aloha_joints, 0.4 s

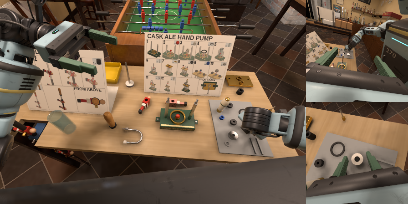R joints 74 72 -86 120 -150 90 129, 389 -470 35, 21 -57 -80, -94 -34 0, 55. L joints 75 28 -26 95 -56 84 -50, 469 84 387, -31 -94 -15, -95 31 2, 110. Torso joints 429. Base. Camera 174 -7 581, 58 -6 -81, -10 -100 0
[1.303, 0.485, -0.448, 1.655, -0.971, 1.473, -0.864, 1.00, 1.293, 1.257, -1.501, 2.092, -2.612, 1.571, 2.260, 0.50, 0.429, 0.000, 0.000, 0.000]

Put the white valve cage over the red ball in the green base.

[1.303, 0.485, -0.448, 1.655, -0.970, 1.473, -0.864, 1.00, 1.293, 1.256, -1.500, 2.089, -2.605, 1.571, 2.254, 0.37, 0.429, 0.000, 0.000, 0.000]
